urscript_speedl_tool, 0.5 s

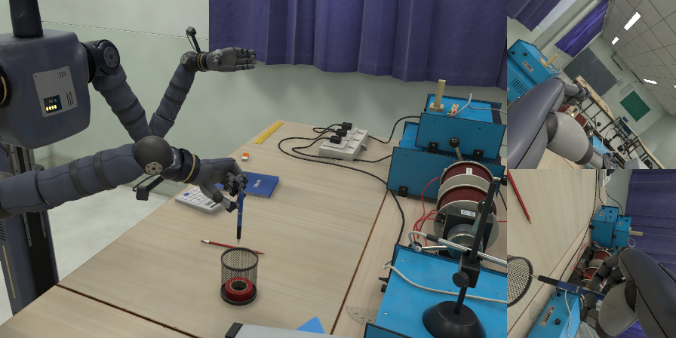R -4 461 837, 76 61 -24, 30 0 95, 0, tips 18 35 106, 19 55 108, 7 44 67, -10 41 60, -21 40 54. L -50 262 1406, 28 -7 -96, -94 20 -29, 96, tips 15 12 123, 21 -106 124, 4 -106 125, -13 -107 122, -28 -104 102. Camera 1539, 2 41 91, 100 -4 0

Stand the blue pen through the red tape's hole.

speedl(in_tool([-0.011, -0.029, 0.042, -0.02, -0.12, -0.05]), a=5) # right
rq_move(255) # right
set_thumb([0.000, 0.000, 0.000]) # right
set_index([0.000, 0.000, 0.000]) # right
set_middle([0.000, 0.000, 0.000]) # right
set_ring([0.000, 0.000, 0.000]) # right
set_little([0.000, 0.000, 0.000]) # right
speedl(in_tool([0.000, 0.000, 0.000, 0.00, 0.00, 0.00]), a=5) # left
rq_move(0) # left
set_thumb([0.000, 0.000, 0.000]) # left
set_index([0.000, 0.000, 0.000]) # left
set_middle([0.000, 0.000, 0.000]) # left
set_ring([0.000, 0.000, 0.000]) # left
set_little([0.000, 0.000, 0.000]) # left
